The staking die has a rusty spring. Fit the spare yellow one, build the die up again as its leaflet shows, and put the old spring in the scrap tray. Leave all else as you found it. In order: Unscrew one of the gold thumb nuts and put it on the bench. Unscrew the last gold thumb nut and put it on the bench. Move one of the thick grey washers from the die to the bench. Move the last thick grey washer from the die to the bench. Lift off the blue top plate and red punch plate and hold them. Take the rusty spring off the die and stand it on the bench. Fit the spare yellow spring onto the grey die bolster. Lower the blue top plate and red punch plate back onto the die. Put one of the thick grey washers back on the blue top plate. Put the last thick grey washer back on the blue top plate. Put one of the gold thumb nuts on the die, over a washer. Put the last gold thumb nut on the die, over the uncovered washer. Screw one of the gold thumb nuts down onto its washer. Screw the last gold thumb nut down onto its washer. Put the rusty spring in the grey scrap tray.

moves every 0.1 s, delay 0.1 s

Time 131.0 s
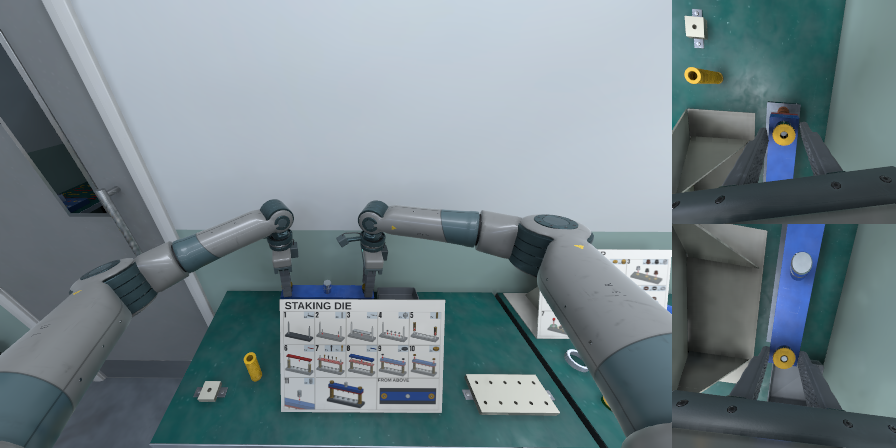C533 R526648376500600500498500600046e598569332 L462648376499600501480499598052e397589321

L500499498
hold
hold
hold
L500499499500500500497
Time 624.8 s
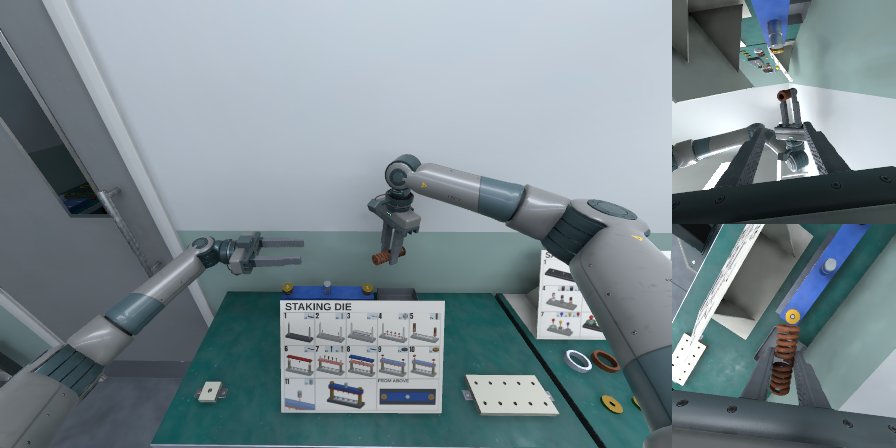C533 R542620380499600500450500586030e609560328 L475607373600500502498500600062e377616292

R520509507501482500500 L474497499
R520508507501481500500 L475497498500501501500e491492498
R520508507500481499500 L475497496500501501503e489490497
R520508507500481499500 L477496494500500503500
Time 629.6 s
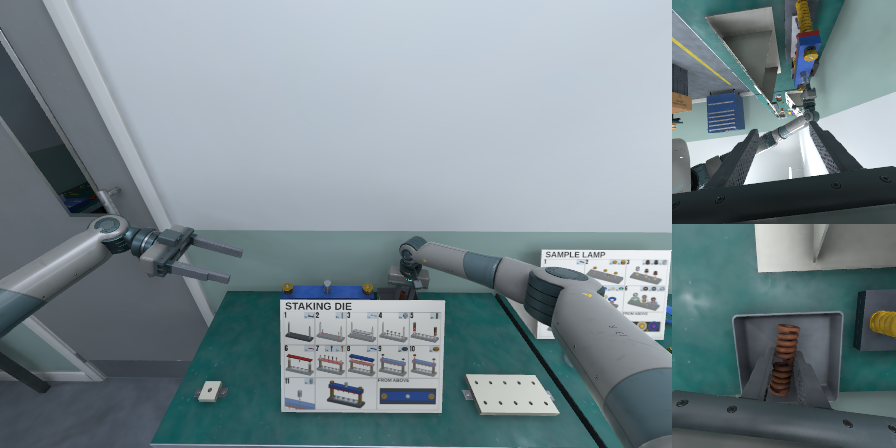C533 R562686389500600500402500518030e609593322 L439604354593536502498501600079e350591273

R501505499
R500505499
R501505499
R501505498
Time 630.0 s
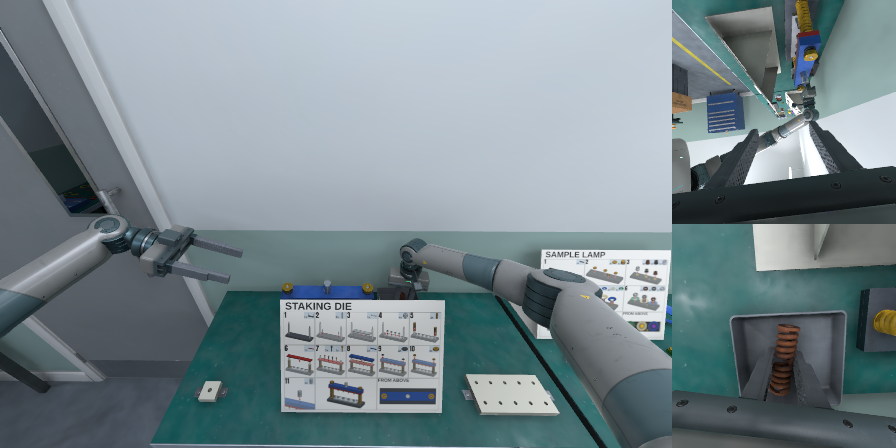C533 R562688389500600500402500518030e608594322 L439604354593536502498501600079e350591273

R501504499
R500503499
hold
R500499499
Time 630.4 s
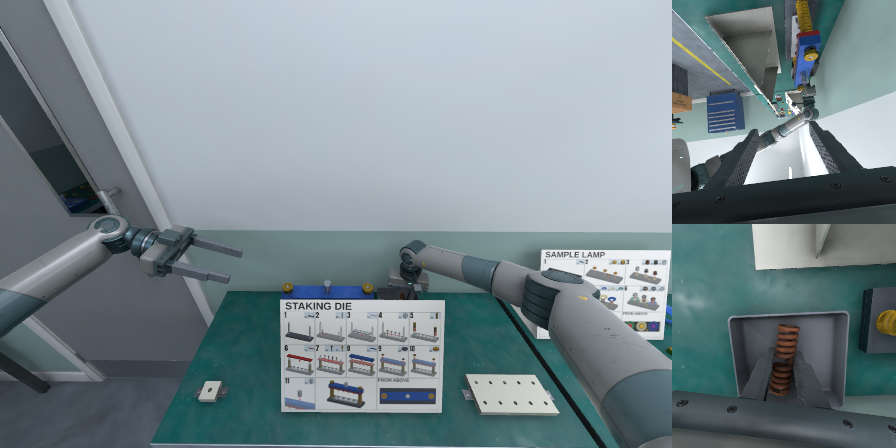C533 R562689389500600500402500518030e608595322 L439603354593536502498500600079e350591273

hold
hold
hold
hold
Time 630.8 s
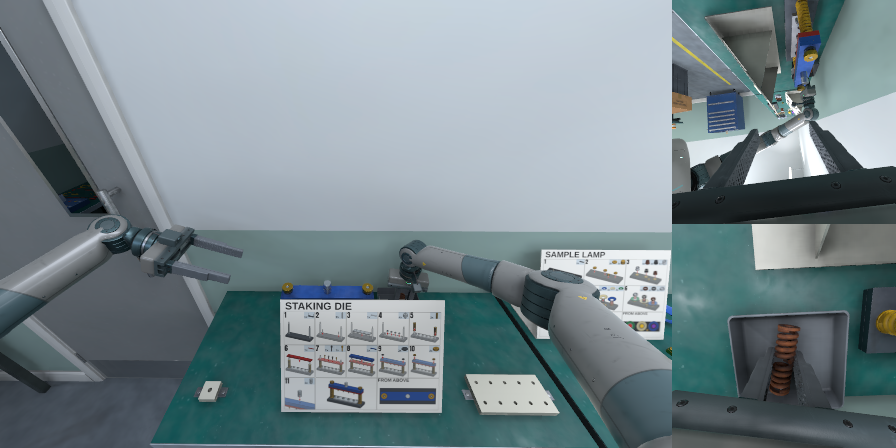C533 R562689389500600500402500518030e608594322 L439604354593536502498501600079e350591273

hold
R501499498500500500518
hold
hold
hold
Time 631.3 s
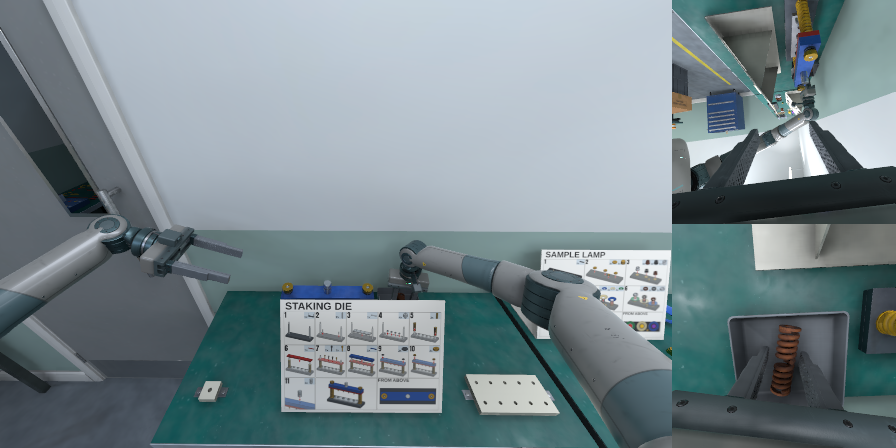C533 R562689388500600500402500518048e608594322 L439604354593536502498501600079e350591273

R500499499
hold
hold
hold
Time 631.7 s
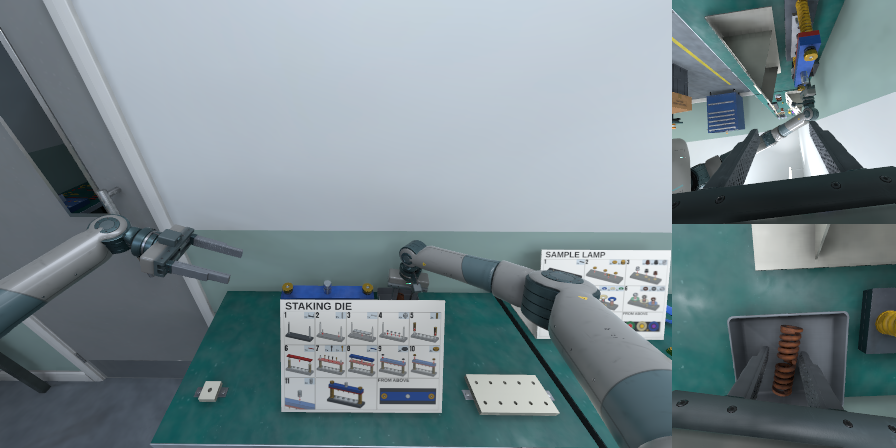C533 R562689389500600500402500518048e608594322 L439604354593536502498501600079e350591273

hold
R501500499
hold
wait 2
R501492499
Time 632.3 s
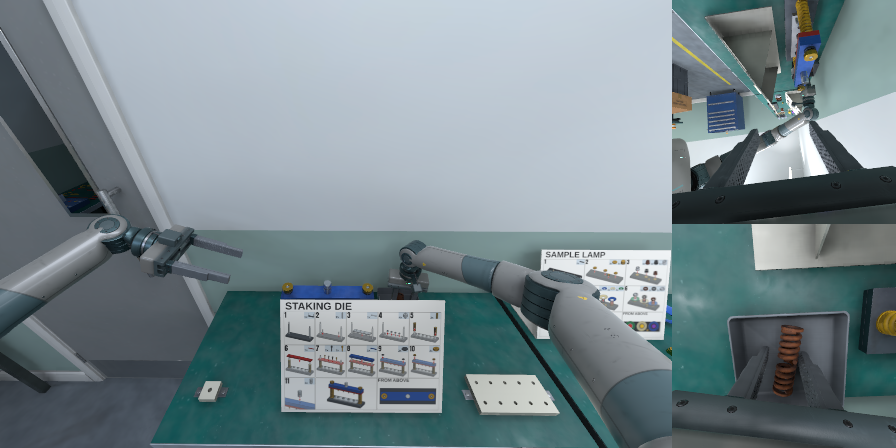C533 R562690389500600500402500518048e608595322 L439604354593536502498501600079e350591273

R501484499
R501471499
R500460499501500500505
R501451498
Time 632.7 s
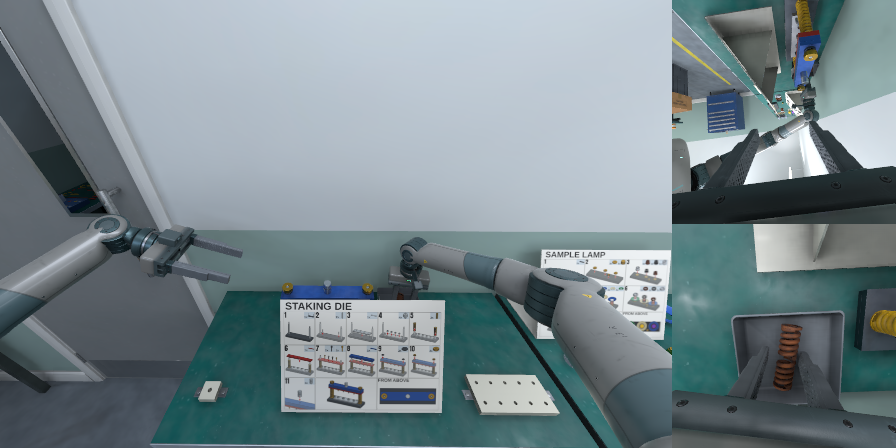C533 R562683389500600500402500518050e611590322 L439604354593536502498501600079e350591273

R501446497
R504445497500501500500
R507444497499502500508
R510444496499502500500
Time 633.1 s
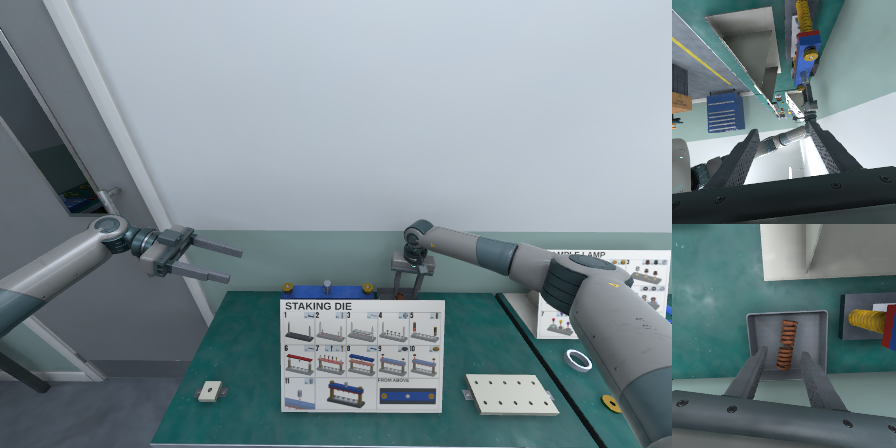C533 R562667388500600501402500519053e615583322 L439604354593536502498501600079e350591273

R512445495499502500506
R514446494500502500500
R517448493500503500505
R521455490499503500500
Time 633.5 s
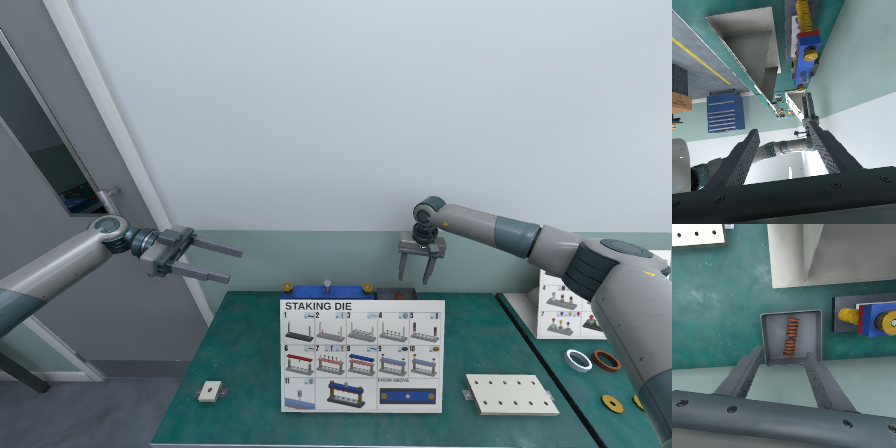C533 R566648387500600501402500521067e620573321 L439604354593536502498501600079e350591273

R526464486499504500503
R534474481499505500500
R542480478500507500504
R548486476500507500500
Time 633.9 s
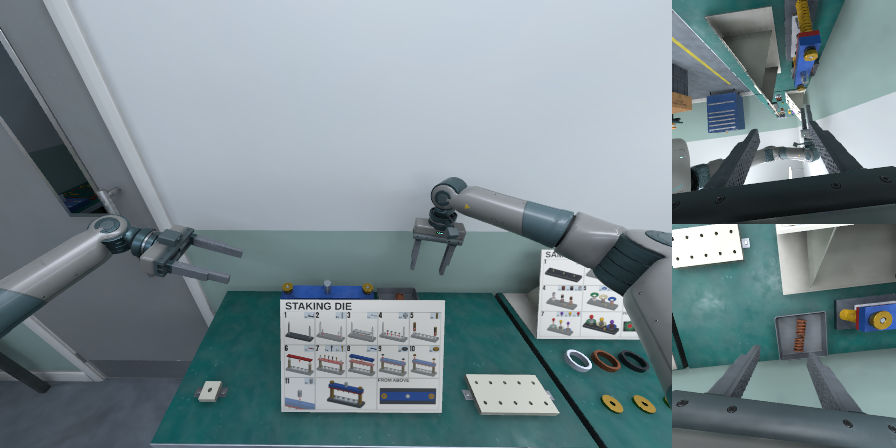C533 R576633382500600501404500527079e631566313 L439604354593536502498501600079e350591273

R550488475500507501503
R549490475499507501500
R549490475499507500504
R548491475499507500500
